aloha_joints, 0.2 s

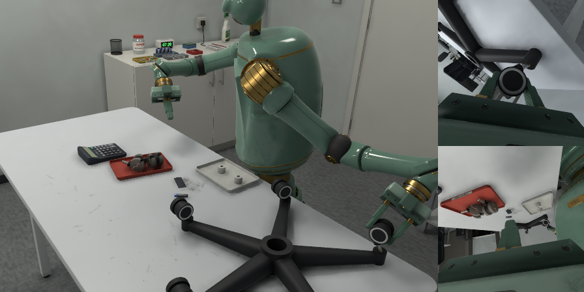R joints 72 42 -68 114 127 -77 -28, 411 -36 147, -26 70 -67, -94 -35 0, 0. L joints -36 1 125 73 136 -128 -3, -193 574 89, 65 40 -65, -74 52 -43, 49. Torso joints 230. Base. Camera 217 1426 698, 0 -91 -42, -100 -2 3
[-0.635, 0.013, 2.181, 1.282, 2.370, -2.226, -0.048, 0.45, 1.265, 0.735, -1.187, 1.983, 2.210, -1.345, -0.492, 0.00, 0.230, 0.000, 0.000, 0.000]

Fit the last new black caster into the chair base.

[-0.638, 0.029, 2.191, 1.257, 2.363, -2.238, -0.051, 0.36, 1.265, 0.735, -1.187, 1.983, 2.209, -1.345, -0.491, 0.00, 0.230, 0.000, 0.000, 0.000]
